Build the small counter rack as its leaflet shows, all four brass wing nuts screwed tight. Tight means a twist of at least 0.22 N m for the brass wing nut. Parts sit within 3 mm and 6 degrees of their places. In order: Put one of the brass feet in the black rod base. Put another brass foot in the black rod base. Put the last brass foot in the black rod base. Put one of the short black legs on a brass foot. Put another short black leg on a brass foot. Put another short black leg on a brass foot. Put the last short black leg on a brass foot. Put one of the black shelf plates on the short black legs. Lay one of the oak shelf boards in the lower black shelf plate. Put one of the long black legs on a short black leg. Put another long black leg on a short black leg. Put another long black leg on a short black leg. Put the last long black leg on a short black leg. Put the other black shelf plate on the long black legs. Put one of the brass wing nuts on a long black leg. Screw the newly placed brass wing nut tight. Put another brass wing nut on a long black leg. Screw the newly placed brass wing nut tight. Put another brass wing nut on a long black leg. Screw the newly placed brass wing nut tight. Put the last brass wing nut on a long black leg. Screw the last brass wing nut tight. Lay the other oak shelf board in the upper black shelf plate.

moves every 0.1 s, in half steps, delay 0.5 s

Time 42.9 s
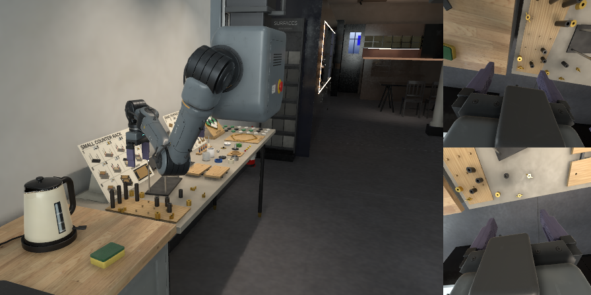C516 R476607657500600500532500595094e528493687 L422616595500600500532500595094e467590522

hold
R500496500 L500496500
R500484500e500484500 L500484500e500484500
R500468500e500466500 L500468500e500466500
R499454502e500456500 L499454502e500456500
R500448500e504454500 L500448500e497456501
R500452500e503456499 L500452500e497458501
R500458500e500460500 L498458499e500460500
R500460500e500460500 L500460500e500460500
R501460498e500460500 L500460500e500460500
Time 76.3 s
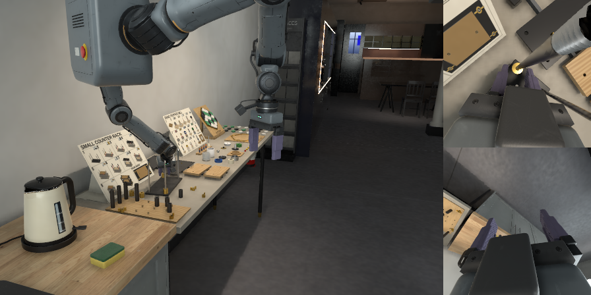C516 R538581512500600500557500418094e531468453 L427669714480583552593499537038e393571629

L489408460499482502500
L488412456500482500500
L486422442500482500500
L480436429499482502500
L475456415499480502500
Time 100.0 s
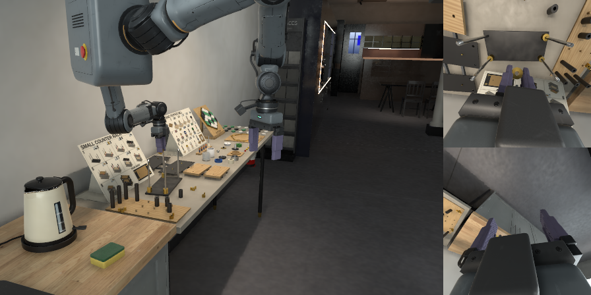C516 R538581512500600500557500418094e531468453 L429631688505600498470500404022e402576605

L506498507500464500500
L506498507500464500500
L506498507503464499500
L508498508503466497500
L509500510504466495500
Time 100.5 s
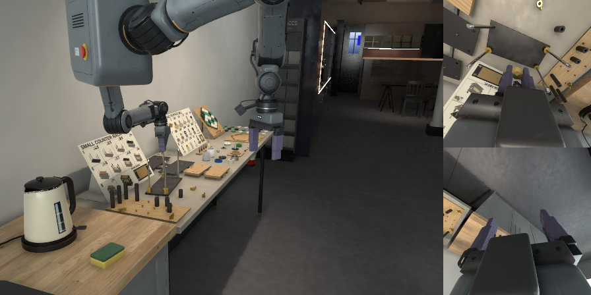C516 R538581512500600500557500418094e531468453 L430631689505600500505499400022e400577604

L511500511506466492500
L510498513508466491500
L510498513508464491500
L511496515508464492500
L513496516508466492500
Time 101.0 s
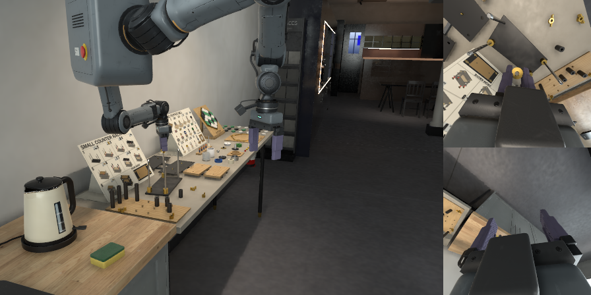C516 R538581512500600500557500418094e531468453 L432630691506600503539500408022e399577605

L512496518508466491500
L511498515508466491500
L513498516508466491500
L514496519509466493500
L513494521511468494500
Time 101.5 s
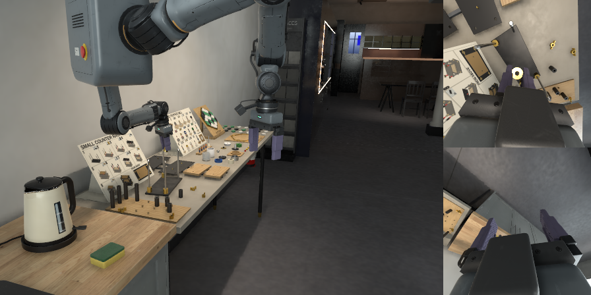C516 R538581512500600500557500418094e531468453 L435630695511598513570502428022e398577603

L512494523516468494500
L513494521518468494500
L514494523517468496500
L514494523517468496500
L514492523518470494500
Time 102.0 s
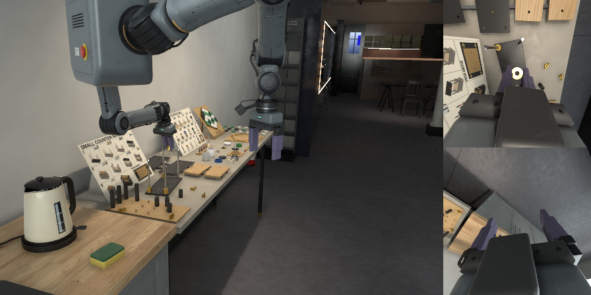C516 R538581512500600500557500418094e531468453 L438629700513596524588500452022e397577602

L514492523518470494500
L513492525519468497500
L513492525519468497500e517494531
L512494523517470496500
L513502516513474495500
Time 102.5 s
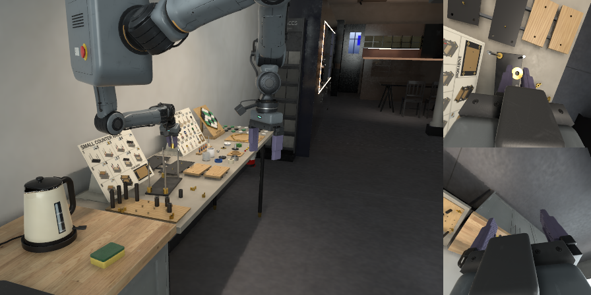C516 R538581512500600500557500418094e531468453 L442627706507590542598501481022e391577606

L508510512510482498500
L504514506504490500500
L502510501
L500504500
L500502500
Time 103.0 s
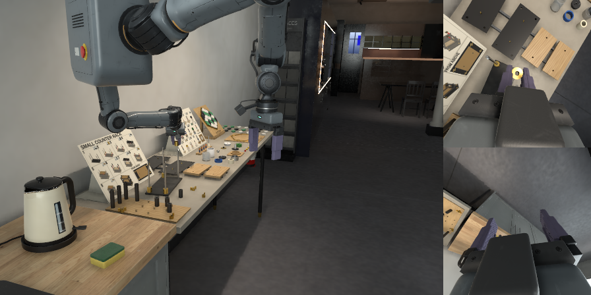C516 R538581512500600500557500418094e531468453 L445626712496582557599497511022e394576614

hold
hold
hold
L500502500
L498506499
